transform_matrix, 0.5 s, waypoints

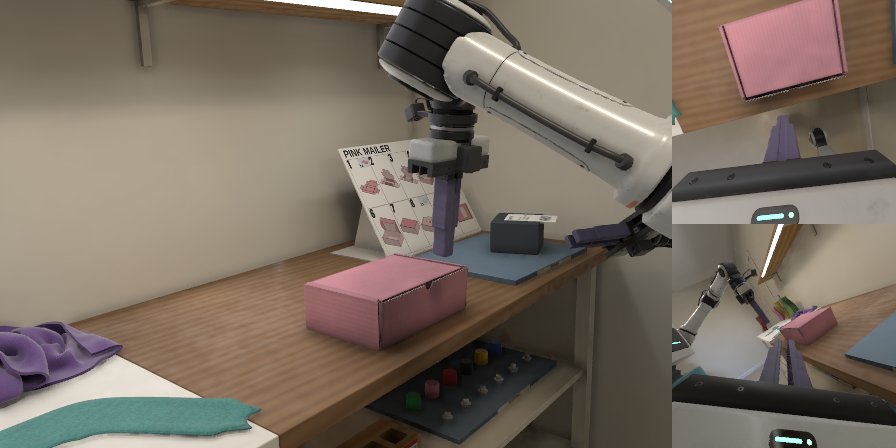R 406 -301 110, 41 91 4, 73 -30 -62, 11. L 477 39 155, 10 -2 -99, -12 -99 0, 0. Base. Camera -17 806 380, 67 -72 -20, -74 -67 -4
right matrix: 0.550 0.726 0.412 0.406 -0.283 -0.302 0.910 -0.301 0.785 -0.618 0.040 0.110; gripper: 0.011
left matrix: 0.988 -0.116 0.100 0.477 -0.115 -0.993 -0.015 0.039 0.101 0.004 -0.995 0.155; gripper: 0.000
base: 0.000 0.000 0.000

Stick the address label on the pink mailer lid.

right matrix: 0.548 0.453 0.703 0.429 -0.652 -0.295 0.699 -0.404 0.524 -0.841 0.134 0.104; gripper: 0.014
left matrix: 0.970 -0.173 0.170 0.511 -0.169 -0.985 -0.036 0.052 0.174 0.006 -0.985 0.163
